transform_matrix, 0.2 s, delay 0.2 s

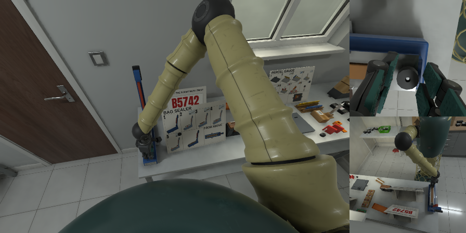R 501 93 106, 0 0 -100, -99 17 0, 36. Base. Head -8 49. Camera 128 -11 847, 65 -9 -76, -13 -99 0
matrix: -0.169 -0.986 0.000 0.501 -0.986 0.169 0.002 0.093 -0.002 0.001 -1.000 0.106; gripper: 0.036
base: 0.000 0.000 0.000
head: -0.132 0.856

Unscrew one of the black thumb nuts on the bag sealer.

matrix: -0.841 -0.540 -0.002 0.501 -0.540 0.841 -0.001 0.093 0.002 0.001 -1.000 0.106
head: -0.134 0.854
